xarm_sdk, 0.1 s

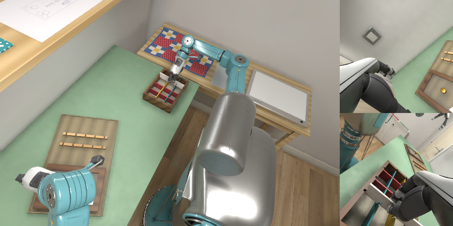R 371 -512 896, 1 5 -100, 19 98 5, 0, tips 15 38 124, 22 52 125, 4 53 125. L 504 260 1157, 0 0 -100, -100 0 0, 96, tips 15 12 123, 21 -106 124, 4 -106 125. Base. Camera 273 341 1779, 4 -58 -81, -92 -33 19
right.set_servo_cartesian([370.8, -512.2, 896.3, 177.2, 0.1, 169.0])
right.set_gripper_position(0)
right.move_thumb(15.3, 37.7, 123.9)
right.move_index(21.6, 51.6, 125.4)
right.move_middle(4.0, 53.1, 125.0)
left.set_servo_cartesian([504.3, 259.9, 1156.5, 180.0, 0.0, -90.0])
left.set_gripper_position(850)
left.move_thumb(15.2, 12.0, 123.1)
left.move_index(21.2, -105.7, 124.2)
left.move_middle(4.1, -106.2, 125.3)
base.move(0.0, 0.0, 0.0)

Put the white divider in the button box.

right.set_servo_cartesian([371.6, -511.8, 890.3, 177.2, 0.2, 169.0])
right.set_gripper_position(4)
right.move_thumb(16.9, 47.6, 120.8)
right.move_index(20.7, 44.6, 122.7)
right.move_middle(4.1, 50.6, 123.8)
base.move(0.0, -0.2, 0.0)
